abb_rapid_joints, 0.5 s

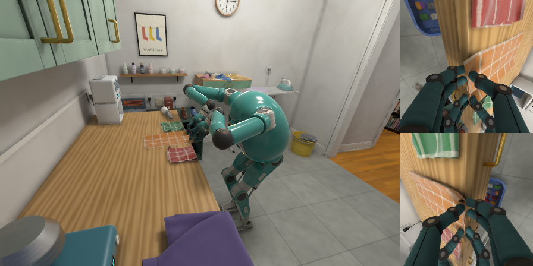R joints 114 55 -79 142 -130 89 106, 445 -39 892, 62 18 -76, -76 -10 -65, 1, tips 0 -11 146, 12 6 147, -12 8 147. L joints 104 53 -69 142 -131 95 100, 444 43 890, 62 -18 -76, 76 -10 64, 2, tips 0 13 146, 12 -6 147, -12 -6 147. Torso joints 373. Base. Camera 667 1023 1433, -24 -86 -44, -97 25 3
T_ROB_R: MoveAbsJ [113.9,55.0,-78.9,142.1,-129.8,88.7,106.0], vmax, fine, tool0;
T_ROB_R: g_MoveTo 0.8;
T_ROB_R: Set_thumb [0.0,-11.3,146.4];
T_ROB_R: Set_index [11.5,5.7,147.4];
T_ROB_R: Set_middle [-11.5,7.6,147.4];
T_ROB_L: MoveAbsJ [104.3,53.4,-69.1,142.4,-131.5,95.0,100.1], vmax, fine, tool0;
T_ROB_L: g_MoveTo 1.7;
T_ROB_L: Set_thumb [0.0,12.6,145.7];
T_ROB_L: Set_index [11.5,-6.5,147.1];
T_ROB_L: Set_middle [-11.5,-6.0,147.3];
Set_torso [373.3];
Set_base [0.0,0.0,0.0];

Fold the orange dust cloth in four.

T_ROB_R: MoveAbsJ [114.1,54.9,-78.6,142.3,-129.3,89.0,106.1], vmax, fine, tool0;
T_ROB_R: g_MoveTo 0.0;
T_ROB_R: Set_thumb [0.0,8.8,136.8];
T_ROB_R: Set_index [11.5,-10.5,140.2];
T_ROB_R: Set_middle [-11.5,-8.5,140.1];
T_ROB_L: MoveAbsJ [104.5,53.4,-68.9,142.5,-131.0,95.3,100.2], vmax, fine, tool0;
T_ROB_L: g_MoveTo 0.0;
T_ROB_L: Set_thumb [0.0,-7.9,137.0];
T_ROB_L: Set_index [11.5,10.5,140.0];
T_ROB_L: Set_middle [-11.5,11.3,140.2];
